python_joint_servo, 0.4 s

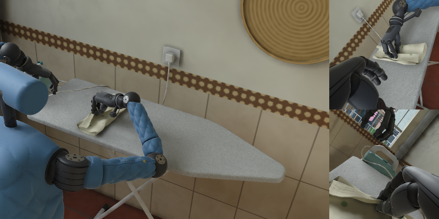R joints 82 38 -54 101 105 -56 -30, 570 -46 913, 5 45 -89, 15 88 45, 0, tips 16 38 125, 24 50 125, 6 54 126, -13 48 121. L joints 151 50 -99 127 104 -66 45, 451 122 1022, 0 0 -100, -81 59 0, 60, tips 17 -9 123, 27 -85 124, 6 -85 124, -16 -85 121. Torso joints 176. Camera -645 -861 1930, 77 31 -56, 42 -91 7
right.servo_j([1.427, 0.669, -0.936, 1.757, 1.838, -0.985, -0.516])
right.gripper.move(0.000)
right.move_thumb(0.016, 0.038, 0.125)
right.move_index(0.024, 0.050, 0.125)
right.move_middle(0.006, 0.054, 0.126)
right.move_ring(-0.013, 0.048, 0.121)
left.servo_j([2.641, 0.871, -1.736, 2.219, 1.819, -1.149, 0.778])
left.gripper.move(0.060)
left.move_thumb(0.017, -0.009, 0.123)
left.move_index(0.027, -0.085, 0.124)
left.move_middle(0.006, -0.085, 0.124)
left.move_ring(-0.016, -0.085, 0.121)
torso.move(0.176)

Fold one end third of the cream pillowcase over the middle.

right.servo_j([1.568, 0.643, -1.014, 1.735, 1.793, -1.083, -0.424])
right.move_thumb(0.021, 0.071, 0.109)
right.move_index(0.023, 0.032, 0.116)
right.move_middle(0.006, 0.042, 0.120)
left.move_index(0.027, -0.084, 0.124)
